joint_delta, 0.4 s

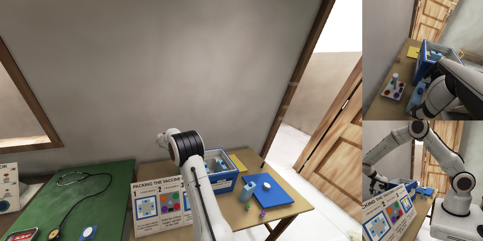R joints -5 40 87 -66 79 123, 697 -102 175, 24 -10 -97, -38 -93 0, 70, tips 21 4 177, 21 129 178, 9 62 105, -14 57 93, -30 55 85. Torso joints 525. Base. Camera 29 129 900, 84 -26 -47, -30 -96 0

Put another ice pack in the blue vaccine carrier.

R500520503500479524493t500506500i500496500m500500499r500500500l500500499 B500500500
